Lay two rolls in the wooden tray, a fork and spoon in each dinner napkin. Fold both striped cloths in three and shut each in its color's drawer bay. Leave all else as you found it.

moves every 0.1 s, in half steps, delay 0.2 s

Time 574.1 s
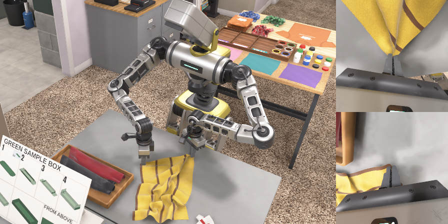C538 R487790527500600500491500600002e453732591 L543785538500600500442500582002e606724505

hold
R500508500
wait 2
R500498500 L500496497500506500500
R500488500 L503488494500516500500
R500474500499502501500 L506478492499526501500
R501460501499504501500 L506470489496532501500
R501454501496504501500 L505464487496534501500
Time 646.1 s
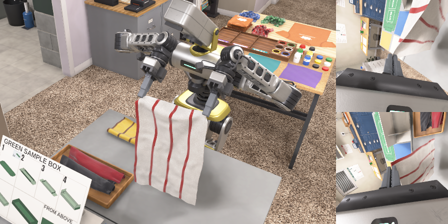C538 R486677495462567436532574559002e464666581 L539672465462567436532574559002e618678507

R512536522507500496500 L512536522509500495500
R515536527507500496500 L515534527507500496500
R516530532509500495500 L516530532507500496500
R519526534509500495500 L520524533509500495500
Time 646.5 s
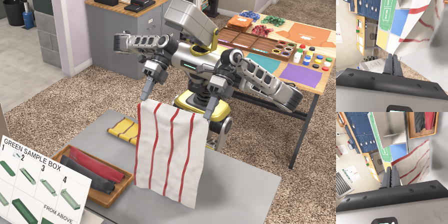C538 R488684499464571440533570563002e462669582 L542679469464571440534570562002e621681507

R520524536507500496500 L522522537509500495500
R520522539507502496500 L522522537507500496500
R522522537509502495500e493498507 L520522536509500495500
R522524535510500493500e495490510 L522524535510500493500
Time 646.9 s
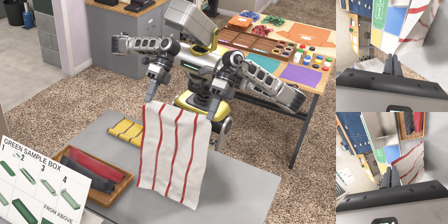C538 R492689506466576444536565567002e459670582 L546684477467576444536565566002e625682509

R519524534512500492500e494494508 L520526536510500493500
R520524536513500493500e495490510 L519526537511500495500
R520526536513500493500e497486511 L517526536513500493500
R519528534513500493500e496494507 L519528534514500492500
